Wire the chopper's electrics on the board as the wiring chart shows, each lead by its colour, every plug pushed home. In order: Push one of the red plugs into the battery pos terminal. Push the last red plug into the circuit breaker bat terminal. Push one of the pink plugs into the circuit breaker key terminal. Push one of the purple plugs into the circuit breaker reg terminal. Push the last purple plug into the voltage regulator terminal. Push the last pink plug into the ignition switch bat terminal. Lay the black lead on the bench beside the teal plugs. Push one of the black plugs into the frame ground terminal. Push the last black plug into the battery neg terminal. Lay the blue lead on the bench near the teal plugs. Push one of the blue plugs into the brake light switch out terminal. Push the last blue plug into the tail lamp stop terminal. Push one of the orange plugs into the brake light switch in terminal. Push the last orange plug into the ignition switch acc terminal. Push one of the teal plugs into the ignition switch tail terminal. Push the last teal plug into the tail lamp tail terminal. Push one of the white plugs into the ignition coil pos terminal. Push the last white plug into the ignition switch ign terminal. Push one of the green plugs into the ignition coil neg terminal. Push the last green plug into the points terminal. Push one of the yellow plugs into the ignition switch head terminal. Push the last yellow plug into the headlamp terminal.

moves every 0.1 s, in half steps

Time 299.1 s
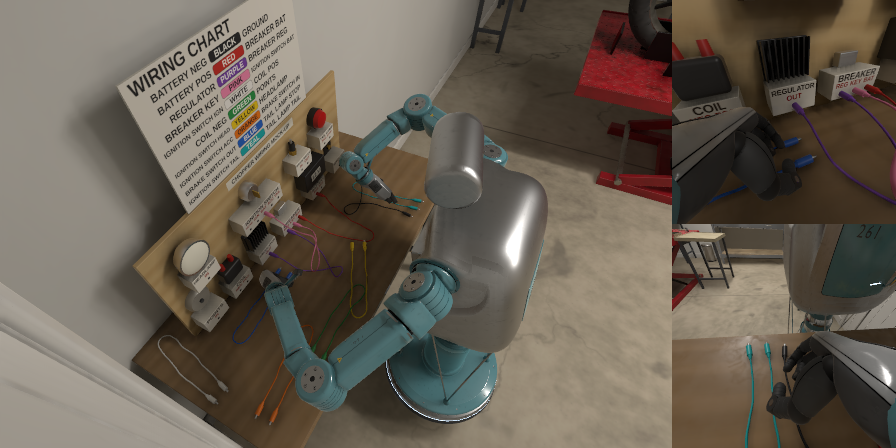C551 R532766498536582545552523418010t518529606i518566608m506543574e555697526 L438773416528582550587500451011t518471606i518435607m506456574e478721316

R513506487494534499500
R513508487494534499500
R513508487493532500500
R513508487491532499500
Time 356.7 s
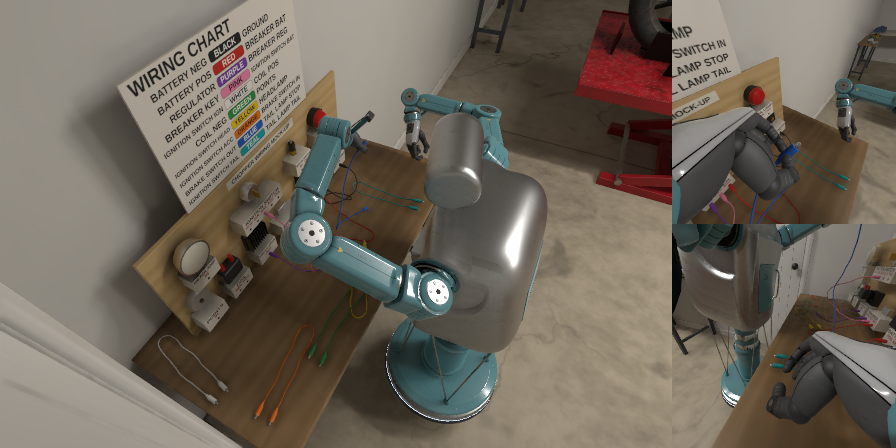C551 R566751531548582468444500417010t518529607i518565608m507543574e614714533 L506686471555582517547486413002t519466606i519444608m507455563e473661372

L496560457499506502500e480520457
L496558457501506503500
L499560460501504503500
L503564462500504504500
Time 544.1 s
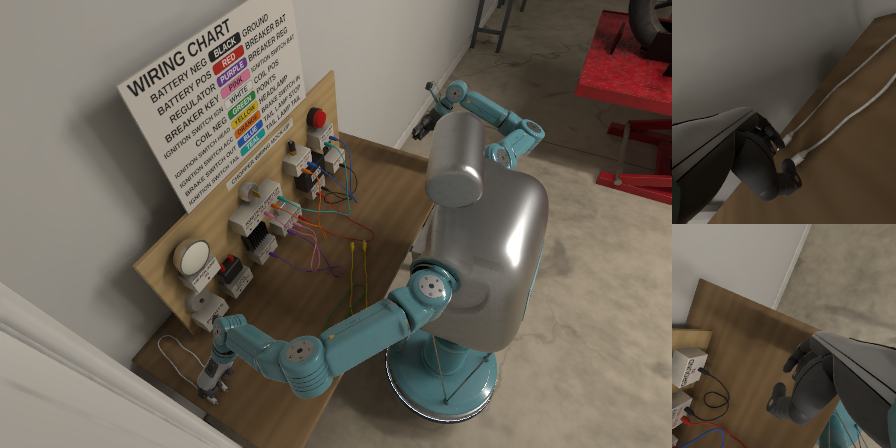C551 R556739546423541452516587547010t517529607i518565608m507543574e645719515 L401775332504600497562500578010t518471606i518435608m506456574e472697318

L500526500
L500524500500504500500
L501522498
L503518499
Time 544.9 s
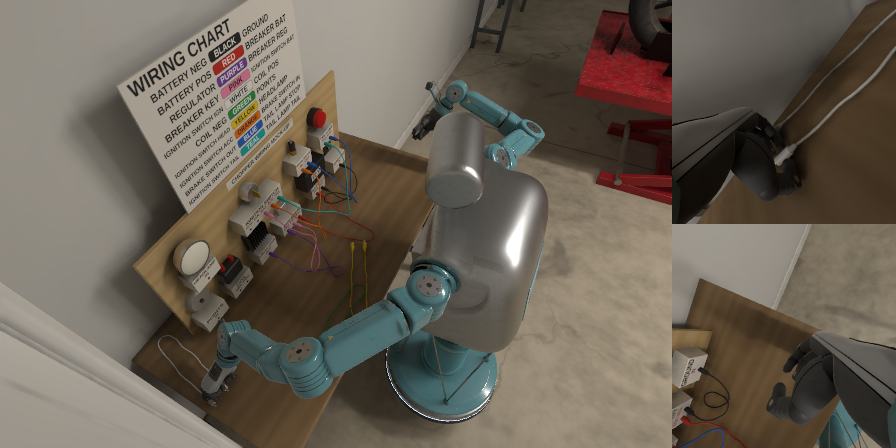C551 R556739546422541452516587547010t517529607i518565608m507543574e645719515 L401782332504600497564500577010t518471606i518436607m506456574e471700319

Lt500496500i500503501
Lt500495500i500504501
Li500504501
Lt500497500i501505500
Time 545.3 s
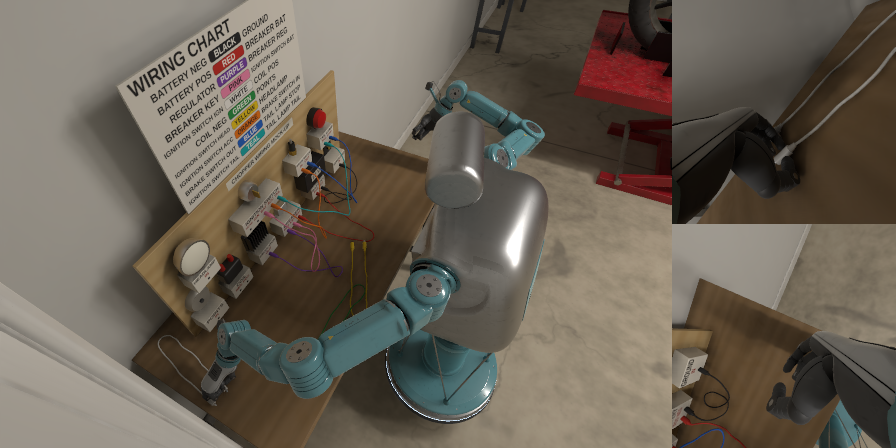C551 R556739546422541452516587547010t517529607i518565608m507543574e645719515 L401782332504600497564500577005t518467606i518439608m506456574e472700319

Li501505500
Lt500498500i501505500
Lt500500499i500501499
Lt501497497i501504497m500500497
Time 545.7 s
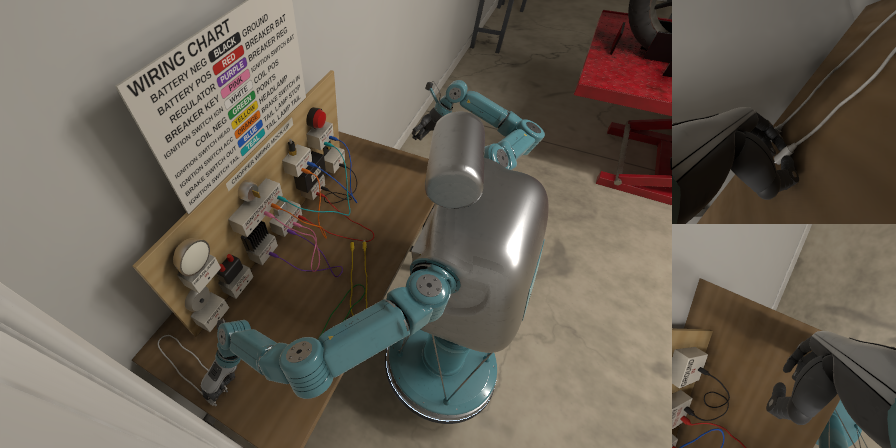C551 R556739546422541452516587547010t517529607i518565608m507543574e645719515 L401782332504600497564500577002t517466607i519442608m506456574e472700319

Lt501493496i501506496
Lm500500497
L500502500t501493497i501507498m500500497
Lm500500497
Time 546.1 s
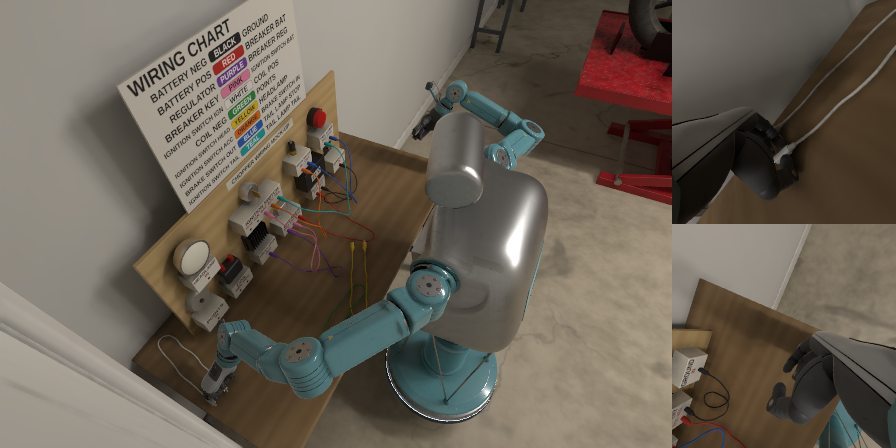C551 R556739546422541452516587547010t517529607i518565608m507543574e645719515 L401782332504600497564500577001t518465605i519443606m506456570e471700319

Lt501493497m500500497
L500498500i501507497m500500497
L500486500
L498468499503498499500m500500497
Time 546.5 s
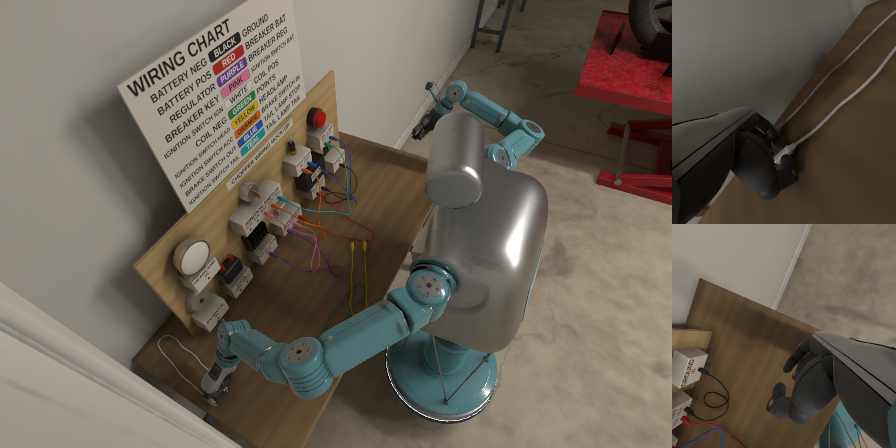C551 R556739546423541452516587547010t517529607i518565608m507543574e645719515 L401781332504600497564500576001t518465606i519443607m506456567e472700318

R500500500 L501452498508492498500
L509442496515486495500m500500497
L521436492520482494500
L537436490523480493500
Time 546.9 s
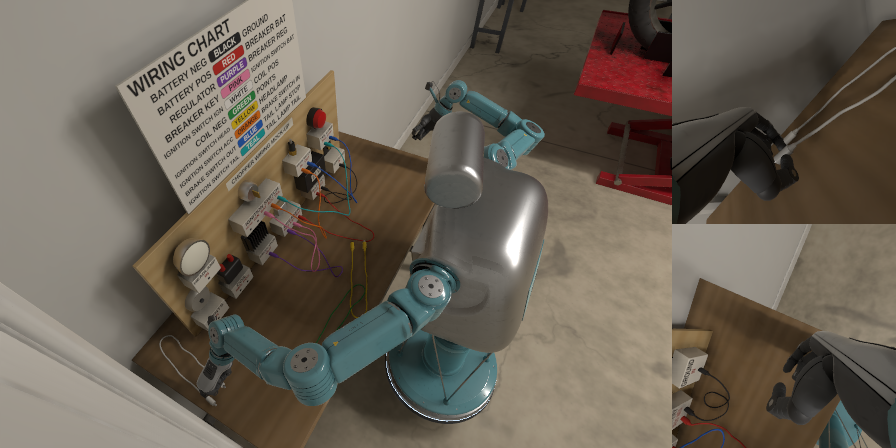C551 R556739546422541452516587547010t517529607i518565608m507543574e645719515 L404769332507600507557490581001t518465606i519443607m506456563e475696313

R500500500 L553438486524478491500
L563442485524476491500
L565442486524476491500
L567442490524478491500
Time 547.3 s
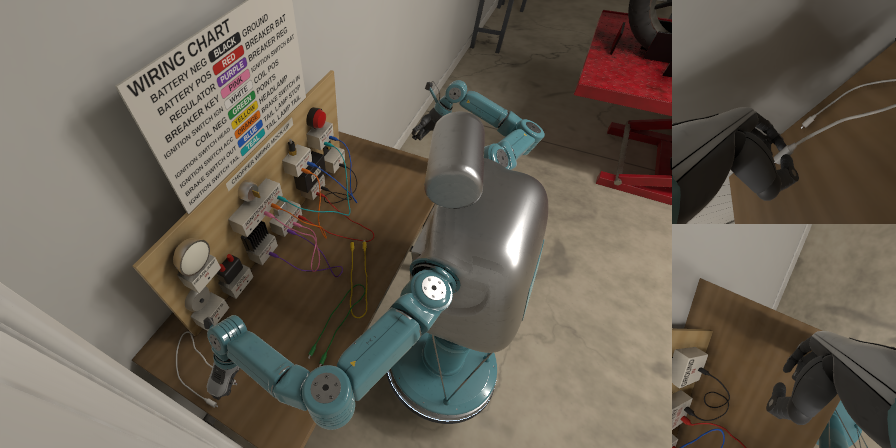C551 R556739546422541452516587547010t517529607i518565608m507543574e645719515 L416756330509596526542473587001t518465606i519443607m506456563e485695301

L572446491524478491500
L574450492525478490500
L570450497525478490500
L563448504525478490500
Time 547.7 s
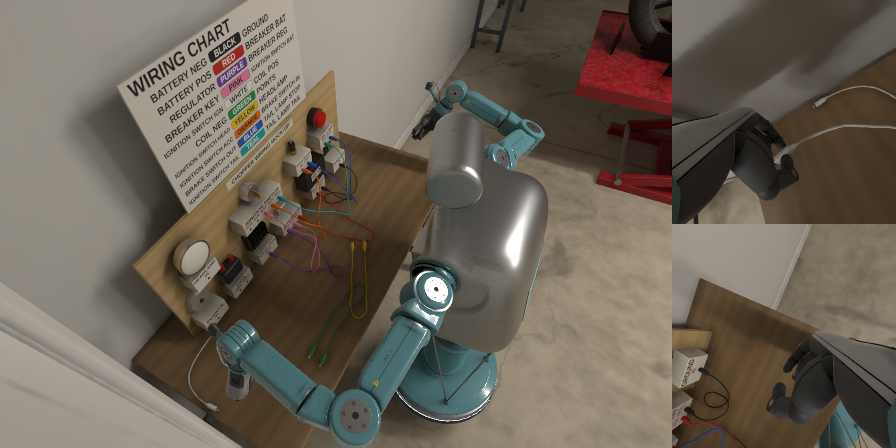C551 R556739546422541452516587547010t517529607i518565608m507543574e645719515 L431745329508589544526455585001t518465606i519443607m506456563e497698292

L556446512525478490500
L548442518526480493500
L542434526526488493500e513510494
L538428533526494493500
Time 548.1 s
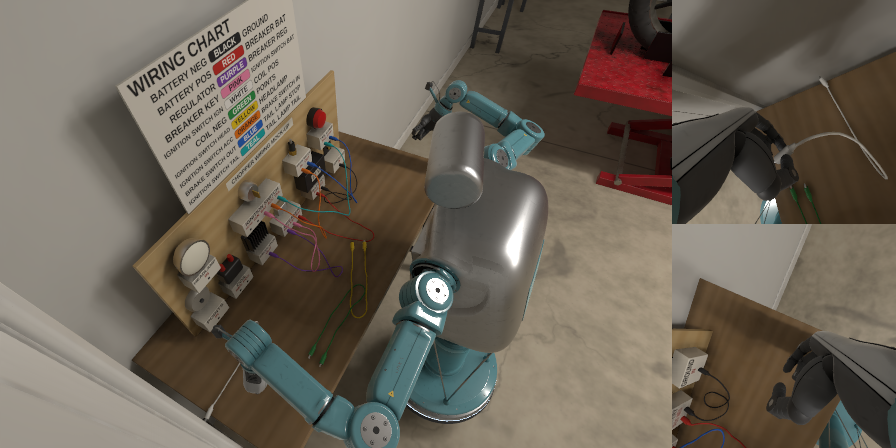C551 R556739546422541452516587547010t517529607i518565608m507543574e645720515 L442732333505579561513439578001t518465606i519443607m506456563e503700289

L535428538523498493500
L537432539523498493500
L538434540525498494500
L539436543525498494500
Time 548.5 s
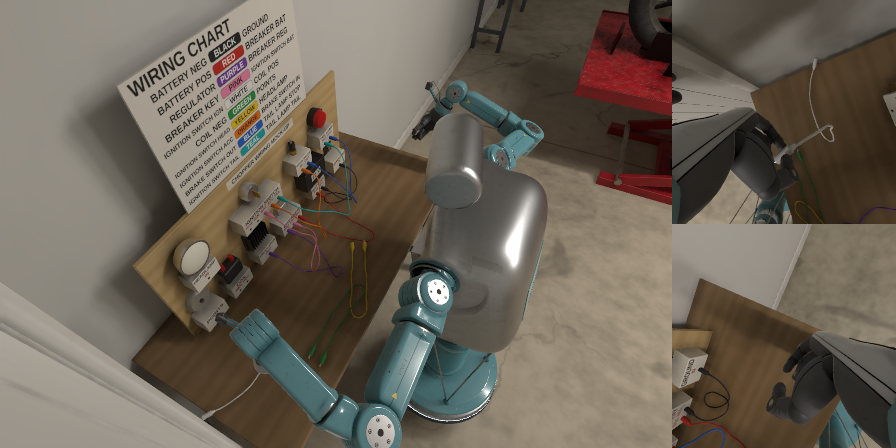C551 R556739546422541452516587547010t517529607i518565608m507543574e645720515 L450717342507567574508426567001t518465606i519443607m506456563e503700289

L541436544522498495500
L544438546522498495500
L546438547522498495500
L546440547522498495500
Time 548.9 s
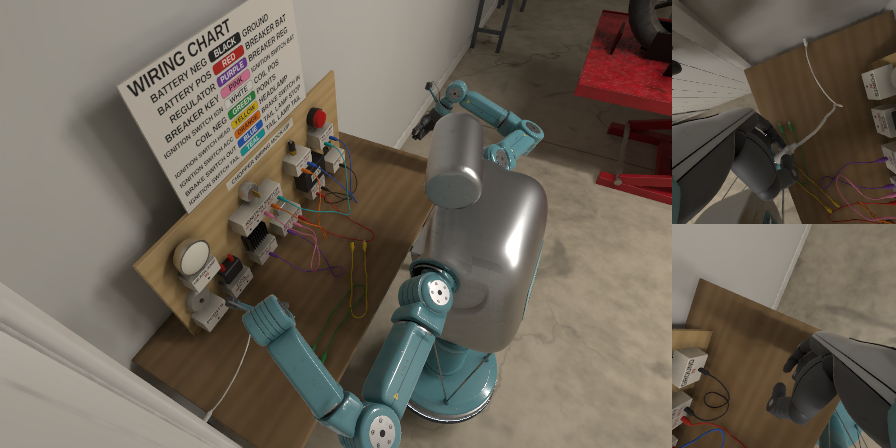C551 R556739546422541452516587547010t517529607i518565608m507543574e645720515 L459703352507554584505416554001t518465606i519443607m506456563e502698289

L544442551521498497500
L542444554521498497500
L542446554519500496500
L542446554520500494500
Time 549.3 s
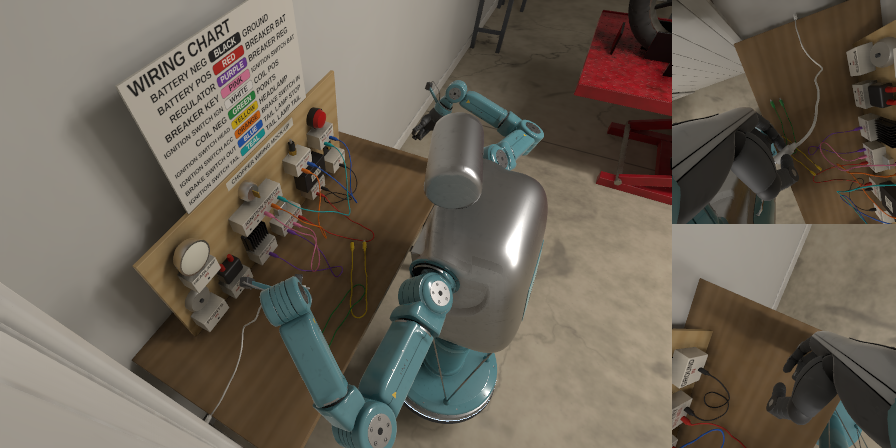C551 R556739546422541452516587547010t517529607i518565608m507543574e645720515 L467692362507543590502410543001t518465606i519443607m506456563e499696291

L543444555519498496500
L543444555521498497500
L543444555521498497500
L540448553519500496500
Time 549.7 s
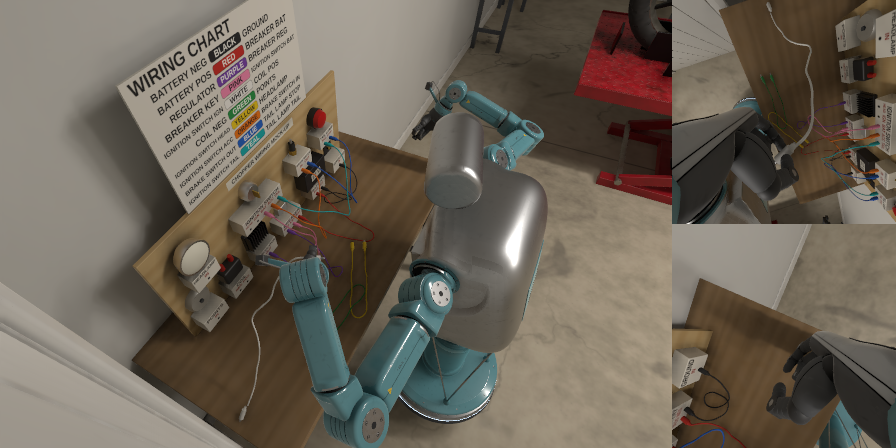C551 R556739546423541452516587547010t517529607i518565608m507543574e645720515 L477678375506528596499404528001t518465606i519443607m506456563e496691293

L536452548517500496500e487472513
L532458543514500497500
L525468532511498497500
L517480522508498498500
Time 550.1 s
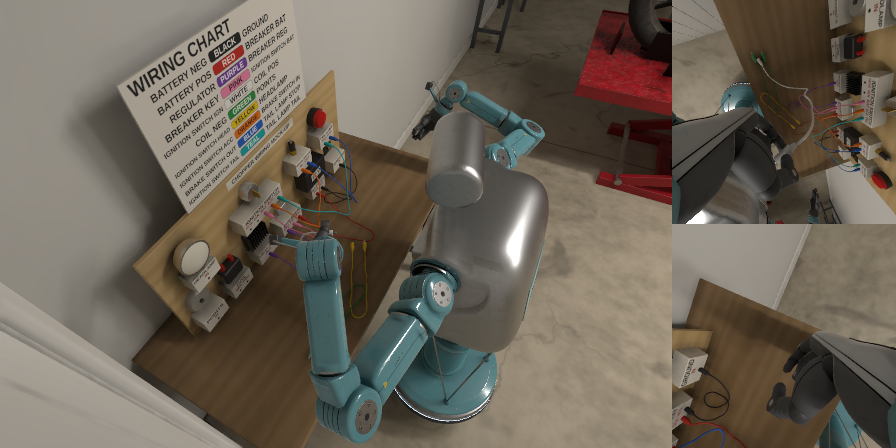C551 R556739546422541452516587547010t517529607i518565608m507543574e645719515 L484669385506519598496402519001t518465606i519443607m506456563e493686296

L507488511
hold
L500500500
hold
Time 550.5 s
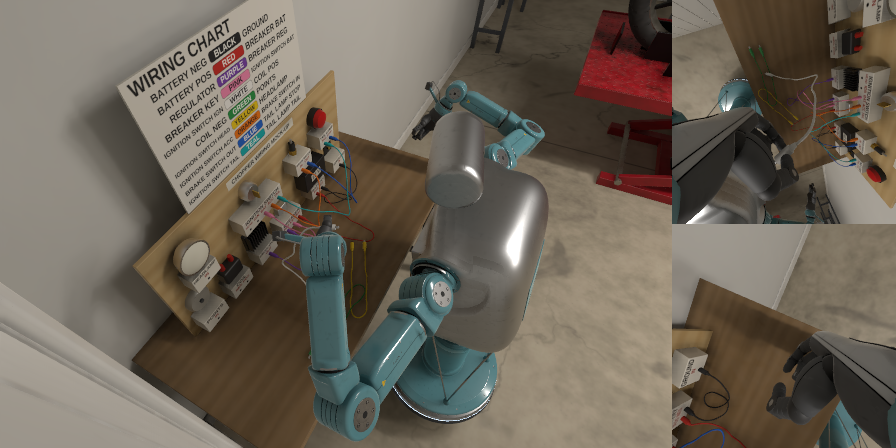C551 R556739546423541452516587547010t517529607i518565608m507543574e645719515 L485667386506517598496402517001t518465606i519443607m506456563e492685296

hold
hold
hold
hold
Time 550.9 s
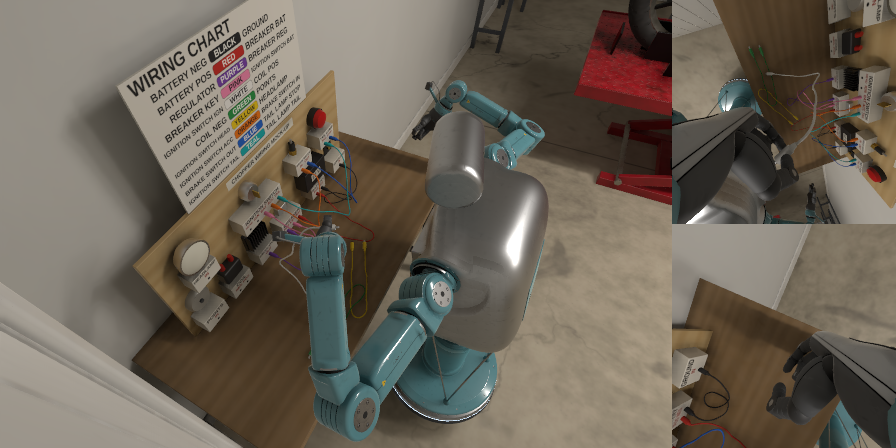C551 R556739546422541452516587547010t517529607i518565608m507543574e645719515 L485667386506517598496402517001t518465606i519443607m506456563e492685296

hold
hold
hold
hold
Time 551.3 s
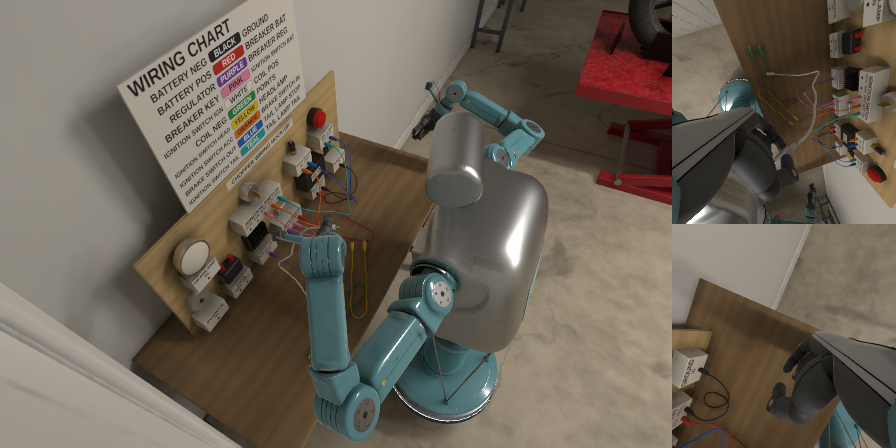C551 R556739546422541452516587547010t517529607i518565608m507543574e645719515 L485667386506517598496402517001t518465606i519443607m506456563e493685296

hold
hold
hold
hold
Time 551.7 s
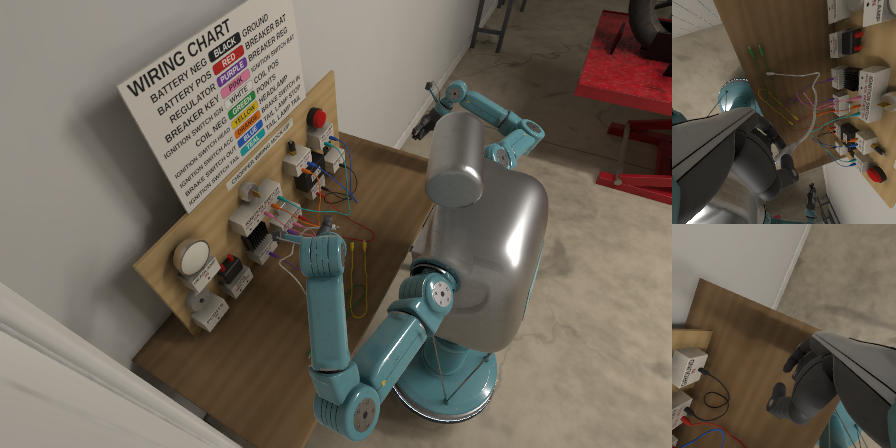C551 R556739546422541452516587547010t517529607i518565608m507543574e645719515 L485667386506517598496402517001t518465606i519443607m506456563e493685296

hold
hold
hold
hold
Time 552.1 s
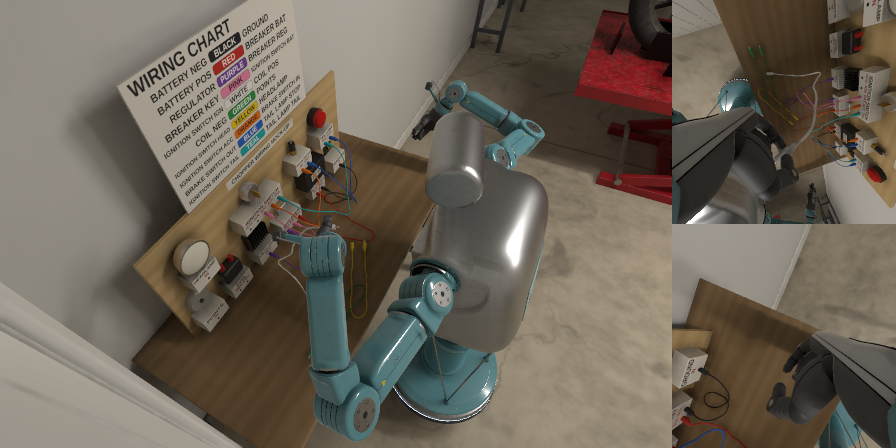C551 R556739546422541452516587547010t517529607i518565608m507543574e645719515 L485667386506517598496402517001t518465606i519443607m506456563e493685296

hold
hold
hold
hold
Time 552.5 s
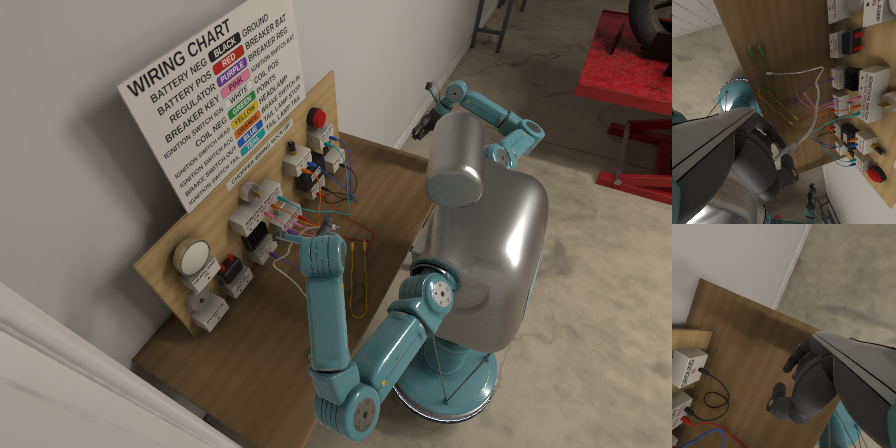C551 R556739546422541452516587547010t517529607i518565608m507543574e645719515 L485667386506517598496402517001t518465606i519443607m506456563e493685296

hold
hold
hold
hold
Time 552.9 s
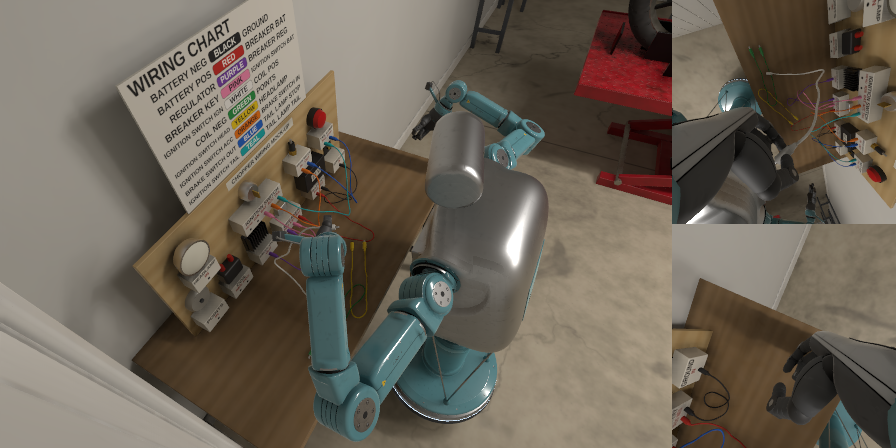C551 R556739546422541452516587547010t517529607i518565608m507543574e645719515 L485667386506517598496402517001t518465606i519443607m506456563e493685296

hold
hold
L498496499
L497490498502496501500
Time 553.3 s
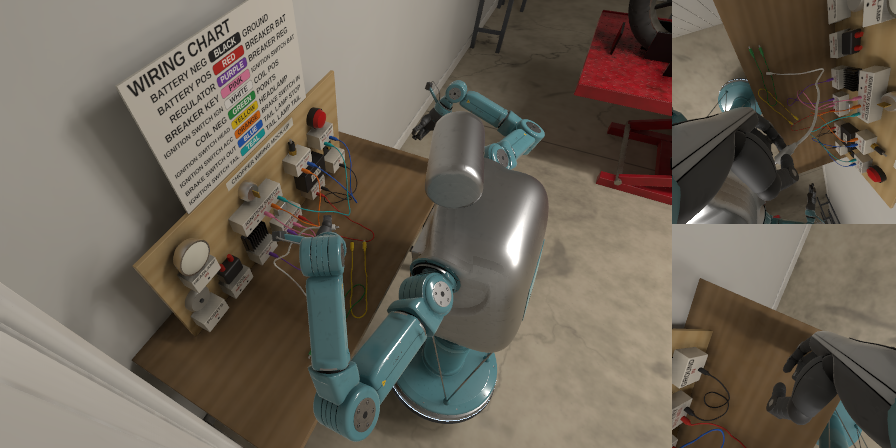C551 R556739546422541452516587547010t517529607i518565608m507543574e645719515 L485667386506517598496402517001t518465606i519443607m506456563e492685296

L497484498502492501500i501508496m500499500
L495480497500490500500
L493476496500490500500
L492472495500488500500
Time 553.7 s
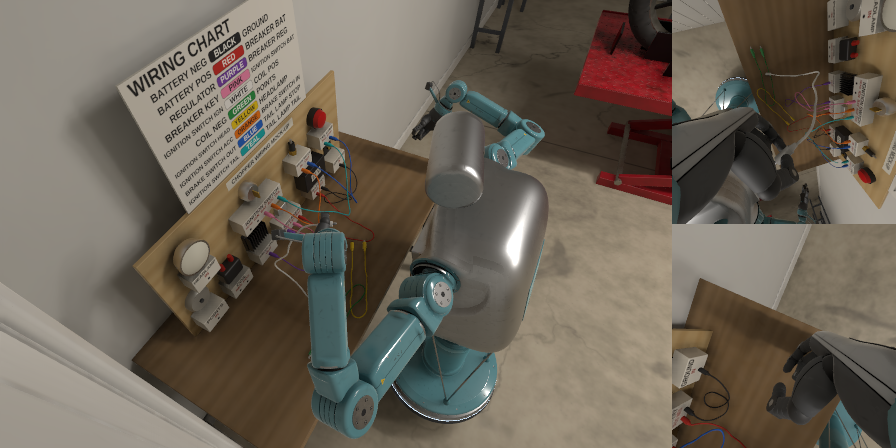C551 R556739546422541452516587547010t517529607i518565608m507543574e645719515 L484663385499516599495401516001t518465606i519443607m506455563e492683297

L491468492500484500500
L489464491500480500500
L487462490500478500500
L486464489500476500500
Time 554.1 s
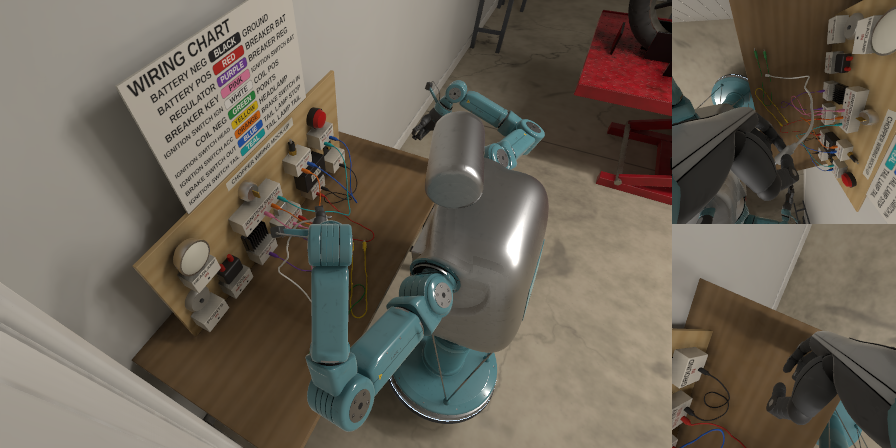C551 R556739546422541452516587547010t517529607i518565608m507543574e645719515 L481656383486516598493401515001t518465606i519443607m506455563e490679300

L483470489502474501500
L480476490502472501500
L476482490501470498500
L473486490500468496500
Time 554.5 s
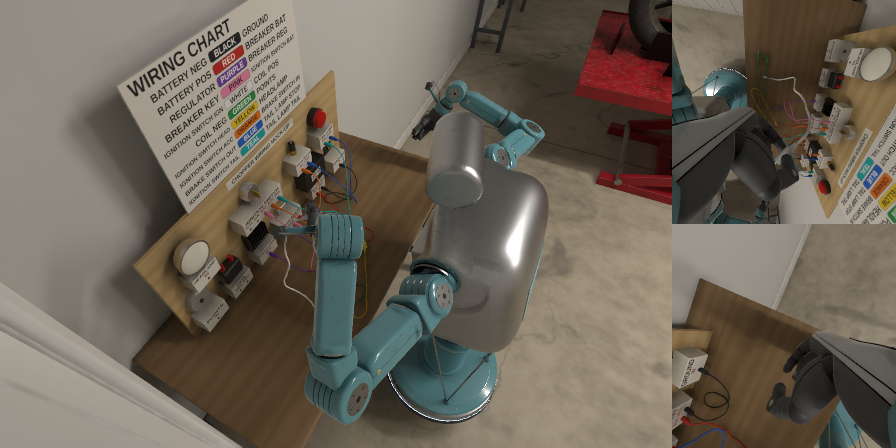C551 R556739546422541452516587547010t517529607i518565608m507543574e645719515 L476650381467516593489401513001t518465606i519443607m506455563e489675302

L468490492501466494500
L465490492503466495500
L464492494503466495500
L465492495503466495500e500484507
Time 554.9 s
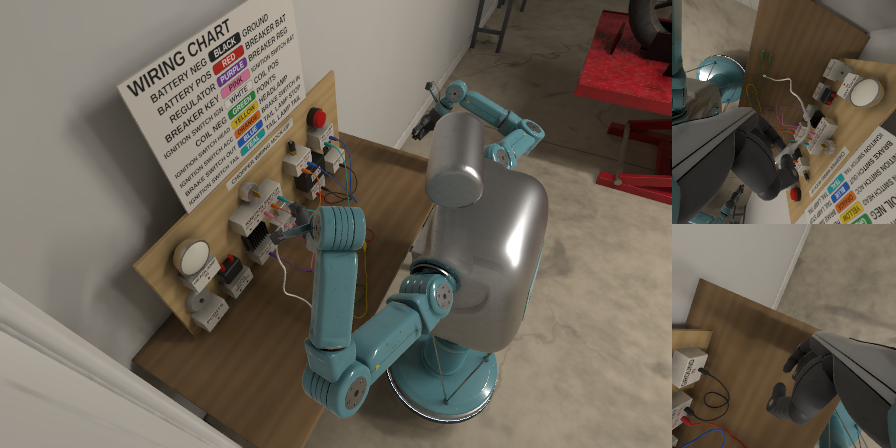C551 R556739546422541452516587547010t517529607i518565608m507543574e645719515 L468648379446516582483402508001t518465606i519443607m506455563e489672304

L465492495503466495500
L464492494503468495500
L463494498501468494500
L462496500501466494500
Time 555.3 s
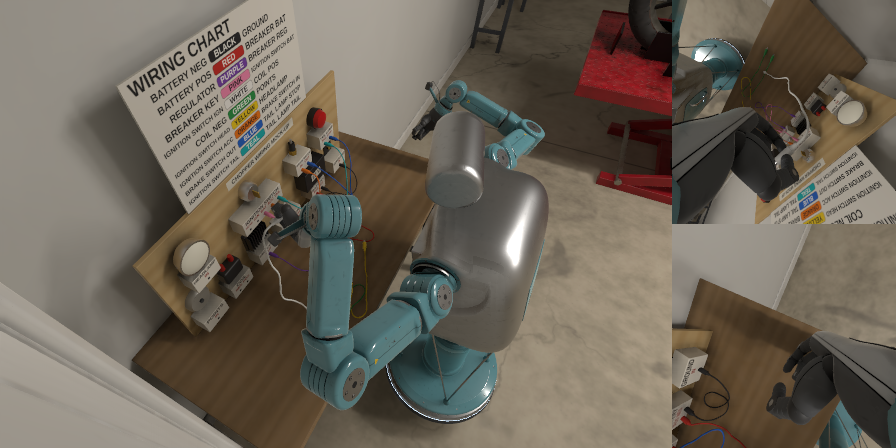C551 R556739546422541452516587547010t517529607i518565608m507543574e645719515 L460647377428517567477403501001t518465606i519443607m506455563e488669306

L465496499503466495500
L464496497503466495500
L467496496501466494500
L468498494503468495500
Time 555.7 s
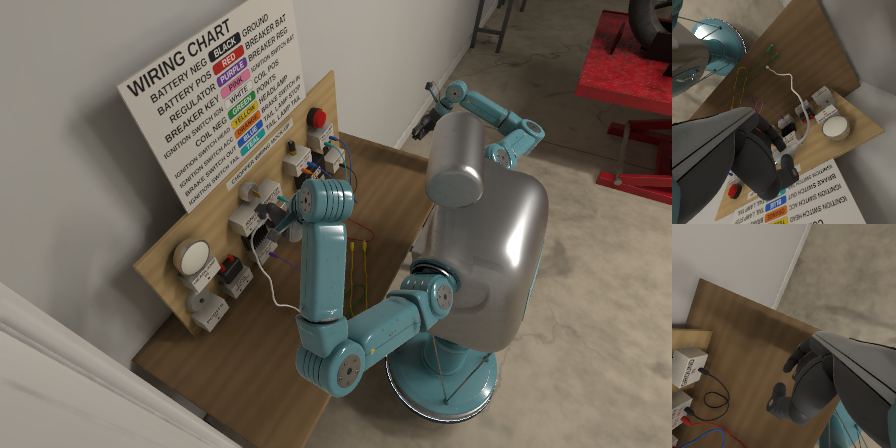C551 R556739546422541452516587547010t517529607i518565608m507543574e645719515 L451646376415520548474404493001t518465606i519444607m506455563e486665310

L471500494508470495500
L470502491515472495500e502496501
L471502489518472494500
L472500488520472494500
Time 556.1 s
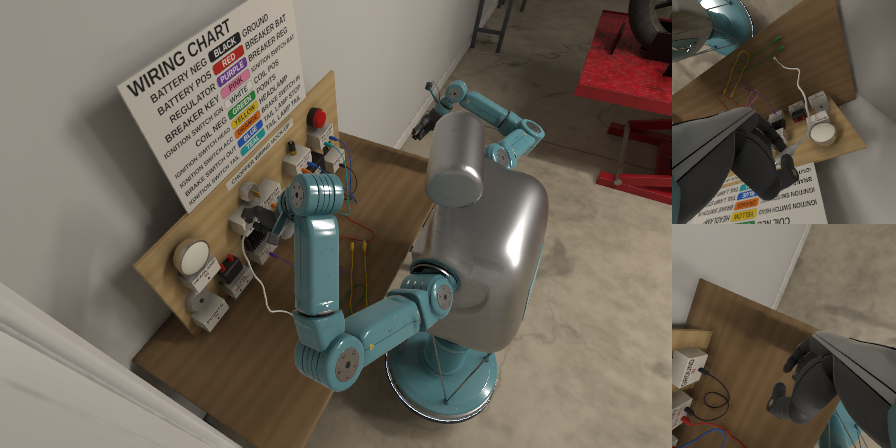C551 R556739546422541452516587547010t517529607i518565608m507543574e645719515 L445646373407520530473406479001t518465606i519444607m506455563e486664311

L473500490520474494500
L472498492520474494500
L472498492520474494500
L473500490519474493500
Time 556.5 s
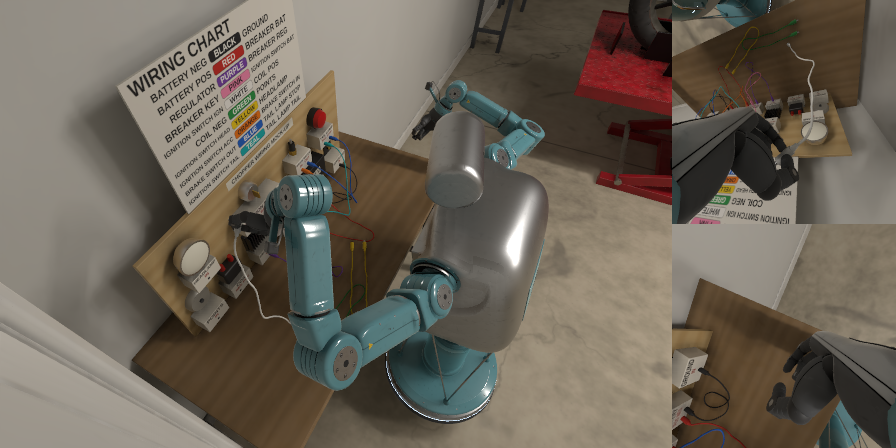C551 R556739546422541452516587547010t517529607i518565608m507543574e645719515 L439646371403521515474412460001t518465606i519444607m506455563e485664312

L473500490519474493500
L473500490520474494500
L476500490519474496500
L476500490519474496500
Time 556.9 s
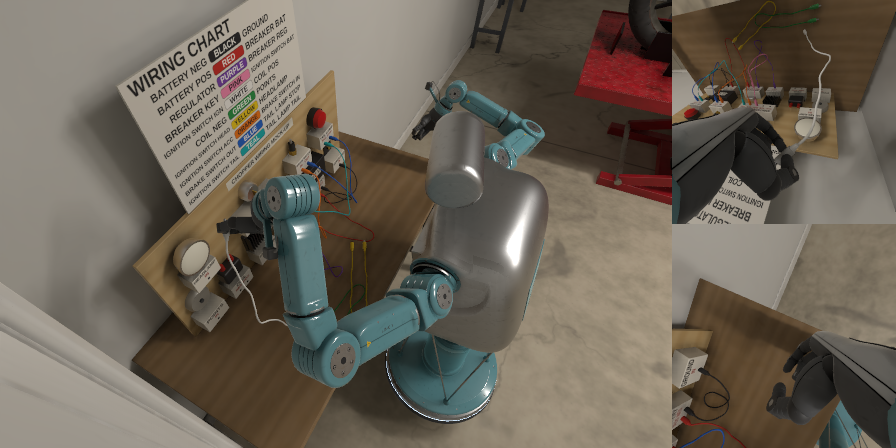C551 R556739546422541452516587547010t517529607i518565608m507543574e645719515 L433646368403525500480420443001t518465606i519444607m506455563e485665313

L476500490520474494500
L475502491520474494500
L476502490519474493500
L476500490519474493500
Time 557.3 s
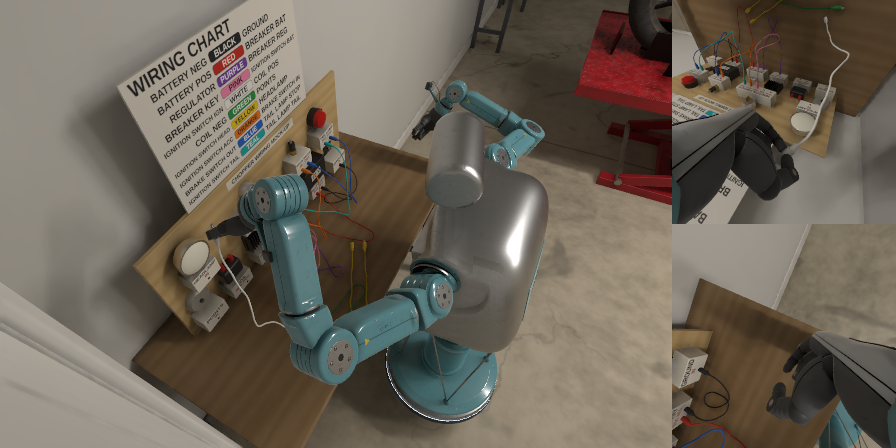C551 R556739546422541452516587547010t517529607i518565608m507543574e645719515 L429647366406530487487429430000t518465606i519444607m506455563e484664314

L479500489520474494500
L479502489519474496500e502494501
L481502488518476494500t500492497i501508495
L483500489518476494500
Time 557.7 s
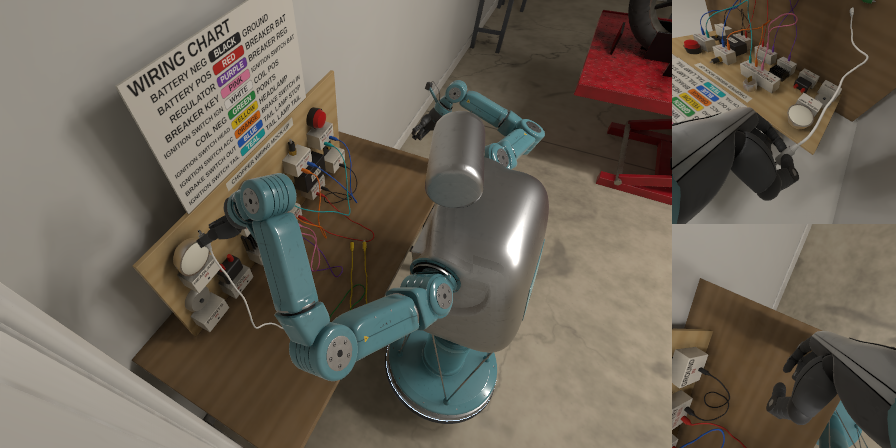C551 R556739546422541452516587547010t517529607i518565608m507543574e645719515 L424647362412538473500442419000t518465606i519444607m506455563e484663315

L483500489515478495500
L483500489515482495500
L485500490514484497500
L488500493512484496500
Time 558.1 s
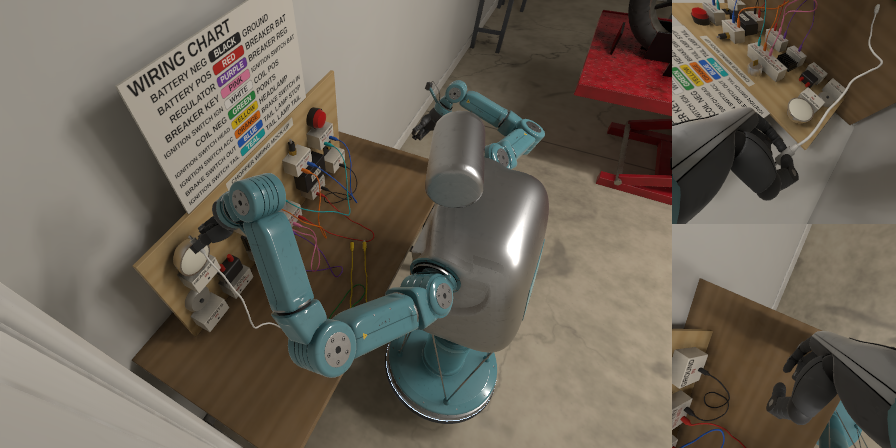C551 R556739546422541452516587547010t517529607i518565608m507543574e645719515 L420647360418545465510451413000t518465606i519444607m506455563e483663316

L492502495509486496500
L493502496508488498500
L494500494508490498500
L494500494506492499500
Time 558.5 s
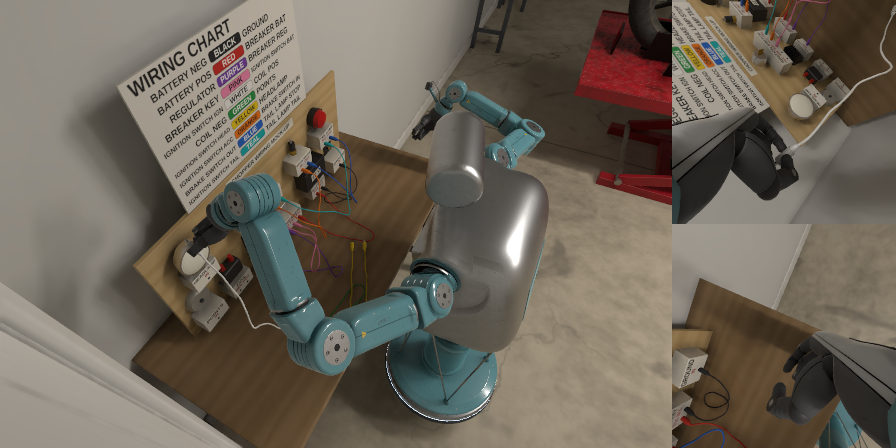C551 R556739546422541452516587547010t517529607i518565608m507543574e645719515 L419648359422549461517457412000t518465606i519444607m506455563e483663317

L497500498504494498500
hold
L500498500
L500498500500498500500
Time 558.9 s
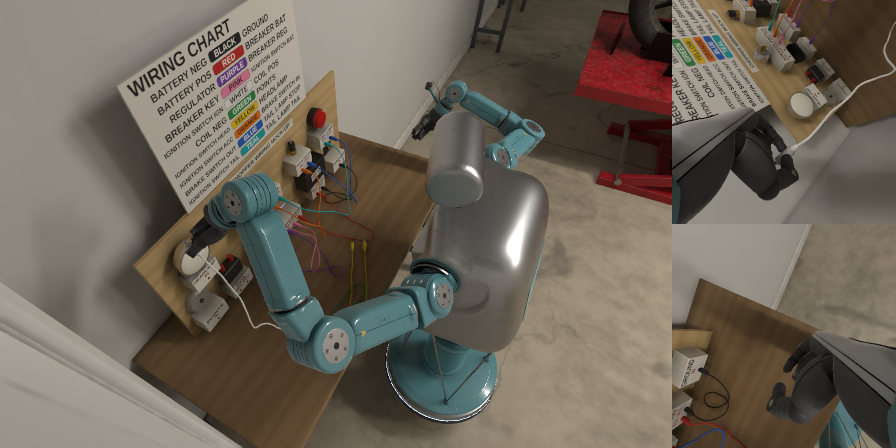C551 R556739546422541452516587547010t517529607i518565608m507543574e645719515 L418648358424551460519458411000t518465606i519444607m506455563e482662317

L500500500
hold
hold
L498498499502502501500
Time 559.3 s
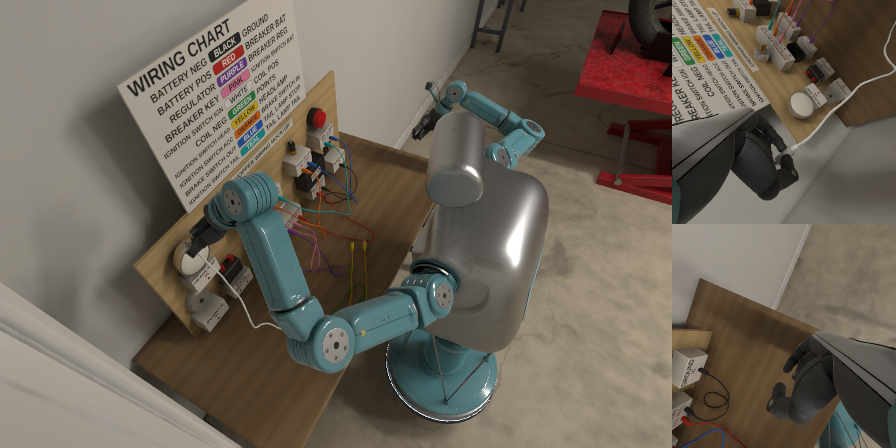C551 R556739546422541452516587547010t517529607i518565608m507543574e645719515 L418648358424551459520458411000t518465606i519444607m506455563e482662317

L494496501502506501500
L491494504501508503500
L489494507500510504500
L488494509500510504500
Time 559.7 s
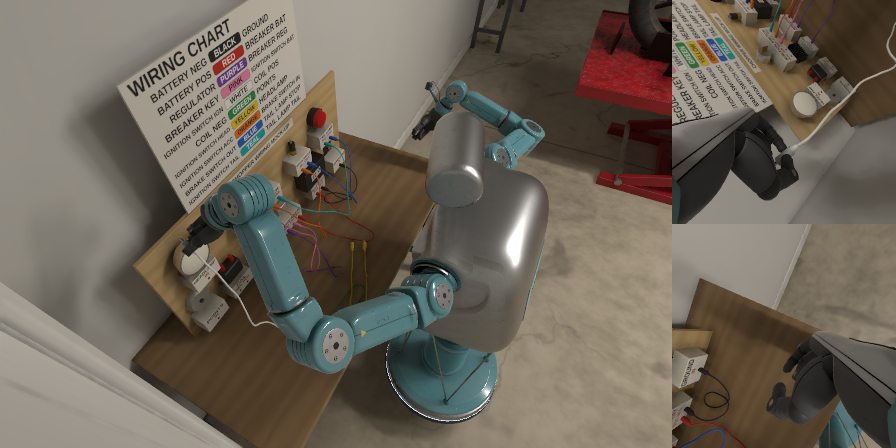C551 R556739546422541452516587547010t517529607i518565608m507543574e645719515 L417647359421549463516459410000t518465606i519444607m506455563e482663317

L486492510501512503500
L486492510500512504500
L488492509500512504500
L488492509500512504500
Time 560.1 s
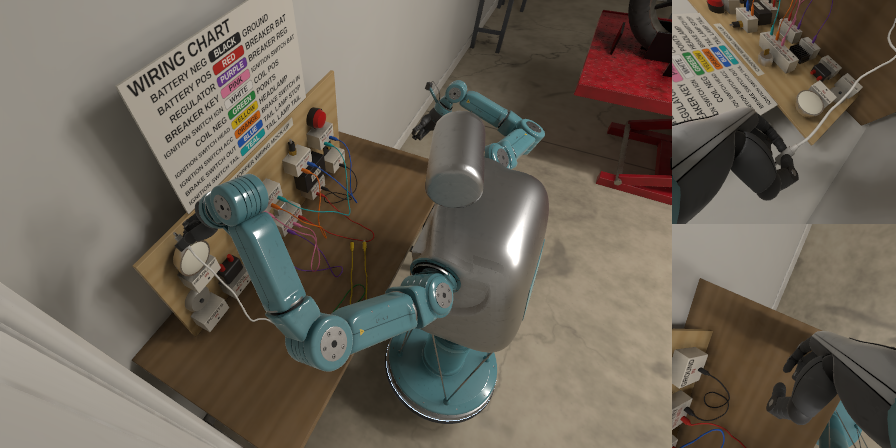C551 R556739546422541452516587547010t517529607i518565608m507543574e645719515 L414645361417547470510459409000t518465606i519444607m506455563e481663318

L489492510500512504500
L488492509501512506500
L488492509501514506500
L486494508500514504500
